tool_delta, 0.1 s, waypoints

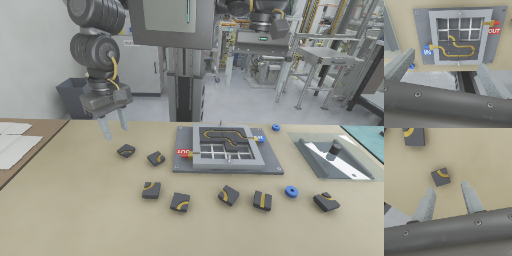R -204 309 423, 0 100 0, -56 0 -83, 45. L 155 174 447, 0 100 0, -97 0 26, 110. Base. Camera 1265, 1 57 82, 100 -2 0

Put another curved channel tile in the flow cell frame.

R501499499500500500500 L499499500500500500500 B501500489
